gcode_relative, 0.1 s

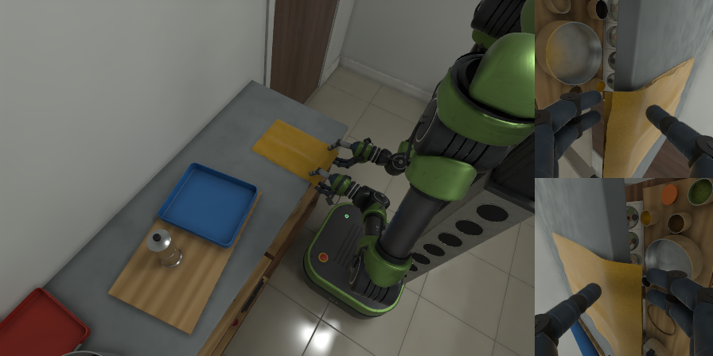R 319 -67 1, 78 12 -61, -62 0 -79, 45, tips 0 -32 145, 12 30 146, -12 30 146. L 322 78 1, 78 -12 -61, 62 0 79, 45, tips 0 31 145, 12 -31 146, -12 -31 147. Base. Camera 184 694 978, 26 -45 -85, -84 -55 4

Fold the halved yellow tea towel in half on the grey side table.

T1 G91 G1 X1.2 Y0.2 Z0.7 A0.0 B0.0 C0.0 S39.5
T2 G91 G1 X1.9 Y-0.3 Z2.0 A0.0 B0.0 C0.0 S38.6
T2 M100 (thumb) 0.0 1.0 1.0
T2 M100 (index) 0.0 1.0 0.0
T2 M100 (middle) 0.0 1.1 1.0
